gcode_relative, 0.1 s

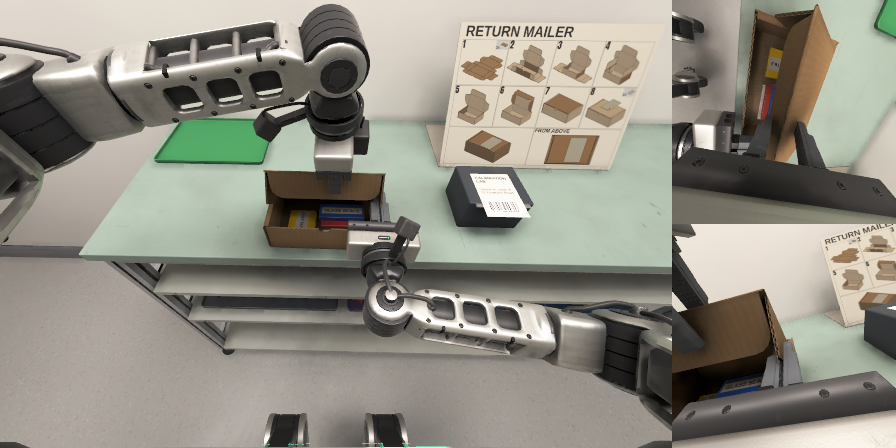R 460 -79 82, 100 -5 -2, -5 -100 -2, 2. L 455 0 141, 24 -1 -97, 97 -3 24, 31. Base. Head 0 52. Camera 114 0 445, 62 0 -78, 0 -100 0

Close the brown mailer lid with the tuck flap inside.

T1 G91 G1 X0.0 Y0.0 Z0.0 A0.0 B0.0 C0.0 S0.0
T2 G91 G1 X2.4 Y-0.3 Z-0.3 A0.1 B-3.8 C0.0 S21.5
